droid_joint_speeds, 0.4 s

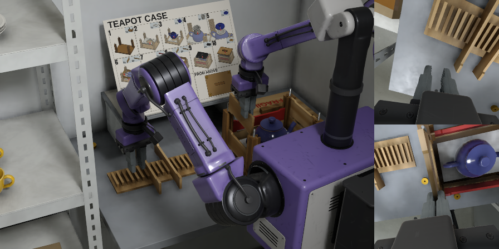R joints 144 16 39 100 -19 -73 74, 493 -98 206, 5 0 -100, -12 -99 0, 6. L joints 141 10 9 95 -3 -56 31, 535 243 117, 0 0 -100, 5 -100 0, 20. Torso joints 729. Base. Camera -703 832 1133, 72 -44 -54, -52 -86 1

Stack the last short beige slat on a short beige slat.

[-0.03, 0.00, 0.00, -0.01, 0.02, -0.01, -0.01, 1.00, 0.00, 0.00, 0.00, 0.00, 0.00, 0.00, 0.00, 0.79, 0.000, 0.000, 0.000, 0.000]
